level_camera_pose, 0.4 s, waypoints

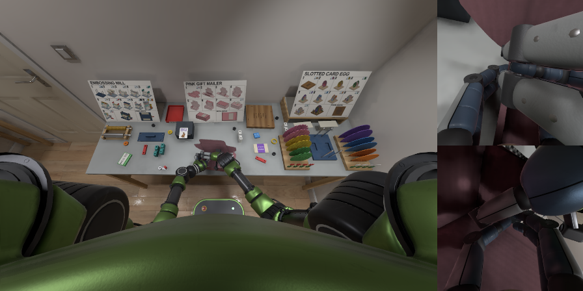R -95 876 363, -79 49 36, -61 -70 -38, 1, tips 0 -7 144, 12 11 147, -12 11 147. L -93 927 372, 17 59 79, 98 -17 -8, 1, tips 0 9 144, 12 -8 146, -12 -9 146. Base. Head 0 64. Camera 951, 0 90 43, 100 0 0
R476719341421549536439430462001t500500500i500500500m500500500 L477732343517559579598483492001t500500500i500500500m500500500 B500500500 E500500

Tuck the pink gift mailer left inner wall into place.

R479714339425550543435430469040t500462506i500502500m500502500 L477732343517559579598483492000t500486493i500518490m500515492 B500501500
